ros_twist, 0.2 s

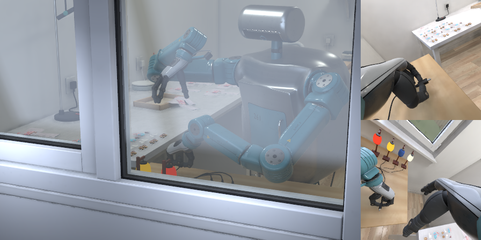R 421 -202 259, 0 0 -100, 100 0 0, 96, tips 15 -12 123, 21 106 124, 4 106 125. L 437 -123 25, -27 -20 -94, -58 82 -1, 1, tips 18 -34 106, 19 -56 108, 6 -44 67. Camera 1492 1546 703, -52 -82 -25, -84 54 -1

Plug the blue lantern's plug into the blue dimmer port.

right_twist: {linear: {x: 0.000, y: 0.000, z: 0.000}, angular: {x: 0.00, y: 0.00, z: 0.00}}
right_gripper: {position: 0.096}
right_thumb: {thumb_x: 0.000, thumb_y: 0.000, thumb_z: 0.000}
right_index: {index_x: 0.000, index_y: 0.000, index_z: 0.000}
right_middle: {middle_x: 0.000, middle_y: 0.000, middle_z: 0.000}
left_twist: {linear: {x: 0.005, y: 0.053, z: 0.035}, angular: {x: -0.03, y: -0.25, z: -0.17}}
left_gripper: {position: 0.000}
left_thumb: {thumb_x: 0.000, thumb_y: 0.000, thumb_z: 0.000}
left_index: {index_x: 0.000, index_y: 0.000, index_z: 0.000}
left_middle: {middle_x: 0.000, middle_y: 0.000, middle_z: 0.006}
